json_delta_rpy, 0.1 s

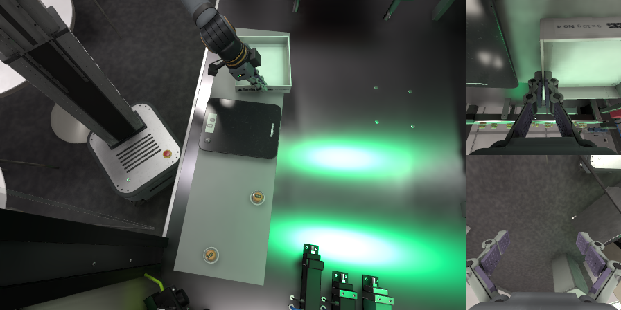R 393 -548 174, 0 0 -100, 0 100 0, 106. L 423 465 33, 30 38 -88, -79 61 0, 2. Camera 755 146 717, -29 17 -94, 59 81 -3

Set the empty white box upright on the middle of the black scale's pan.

{"left": {"position": {"x": 0.0, "y": 0.0, "z": 7.1}, "grip": 0.00}}
